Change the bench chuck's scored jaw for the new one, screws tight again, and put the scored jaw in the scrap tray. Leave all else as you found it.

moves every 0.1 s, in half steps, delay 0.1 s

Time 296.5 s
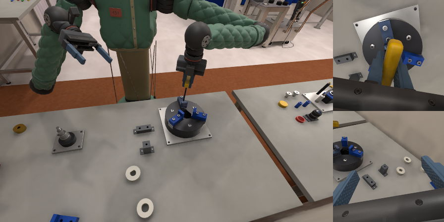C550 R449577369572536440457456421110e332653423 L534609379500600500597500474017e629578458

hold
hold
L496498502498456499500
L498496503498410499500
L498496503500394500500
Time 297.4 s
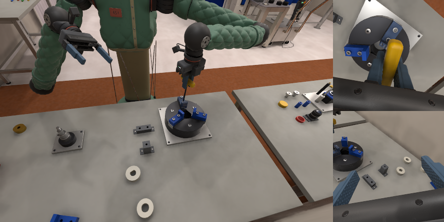C550 R449577369572536440457456421110e332653423 L534609379500600500578500562017e629578458

L496496502500392500500
L496496502500392500500
L496496502500392500500
L496496502499392502500e498502496
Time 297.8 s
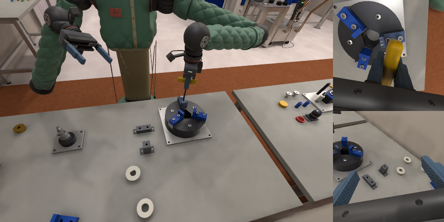C550 R449577369572536440457456421110e332653423 L534609379500600500506500600017e629580458

L496496502499390502500
L496496502500392500500
L497496501502390501500
L497496501501392503500
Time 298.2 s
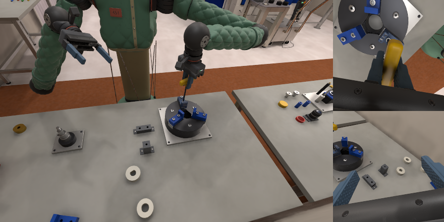C550 R449577369572536440457456421110e332653423 L533609380501600500432501573017e628580458

L497496501500392500500
L496496502500392500500e495504493
L497496501500392500500
L497496501500392500500
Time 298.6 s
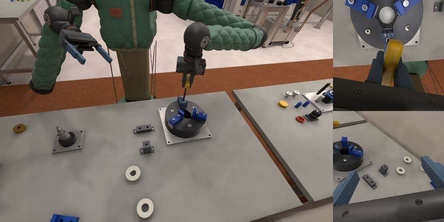C550 R449577369572536440457456421110e332653423 L534609379500600500400500500017e628581457

L497496501500390500500
L497496501500390500500
L497496501498390499500e499506497
L496496502498390499500
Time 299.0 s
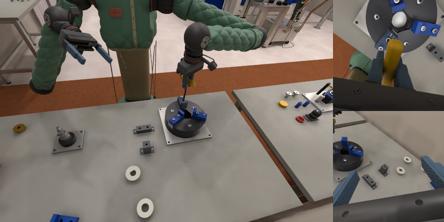C550 R449577369572536440457456421110e332653423 L534609379500600501431501427017e628582457

L497496501497390501500
L499496502499392502500
L499496502499402502500e496504495
L497488501
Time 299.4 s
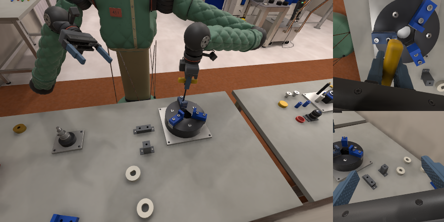C550 R449577369572536440457456421110e332653423 L534609379500600500507500400017e628583457

L497480501500500500500
L497482501500554500500
L496492502498590499500
L496496502498604499500
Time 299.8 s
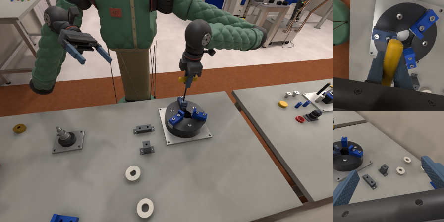C550 R449577369572536440456456421110e332653423 L534607379500600500512500401017e628582457

L496498502500606500500
L496496502500606500500e499496495
L496496502500606500500
L498496503500606500500
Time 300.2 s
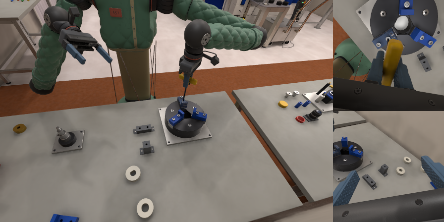C550 R449577369572536440457456421110e332653423 L533607379500600500438500421017e628582457

L498498503500606500500
L498496503500608500500
L496496502500608500500e499496495
L496496502500608500500
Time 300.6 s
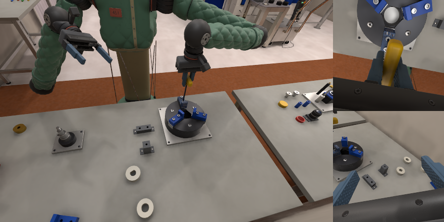C550 R449577369572536440457456421110e332653423 L533607379500600500401500489017e628581457

L499496502499604502500
L499496502499608502500
L499496502500606500500
L498496503498608499500
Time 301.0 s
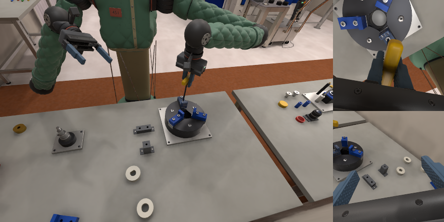C550 R449577369572536440457456421110e332653423 L533607379500600500423500564017e628580457

L498496503500606500500
L498496503500606500500e499496495
L497496501500606500500
L499496502500606500500
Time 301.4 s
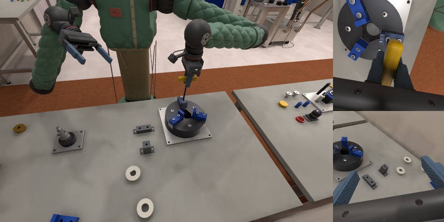C550 R449577369572536440457456421110e332653423 L533607380500600500494500600017e629579457

L499498502500608500500
L499498502500606500500
L499496502500606500500e499496495
L497496501500608500500
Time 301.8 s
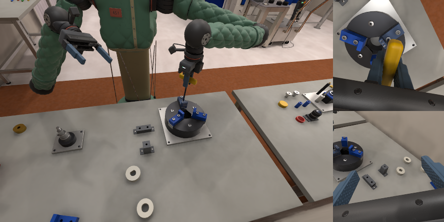C550 R449577369572536440457456421110e332653423 L534607380500600500567500574017e629579457

L497496501500606500500
L497496501500606500500
L499496502500600500500
L499500502500562500500
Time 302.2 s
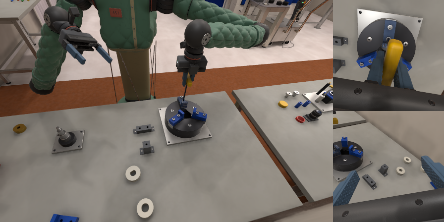C550 R449577369572536440457456421110e332653423 L534607379500600500600500502017e629578457

L498504503500522500500
L496508502
L496506502498500499500
L496502502
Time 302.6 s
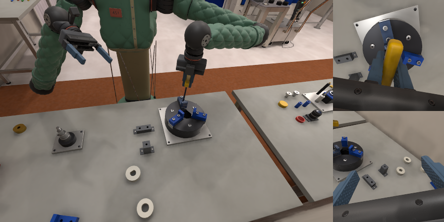C550 R449577369572536440457456421110e332653423 L534608379500600500597500475017e629579458

hold
hold
L499496502500456500500
L499496502500410500500e499504497
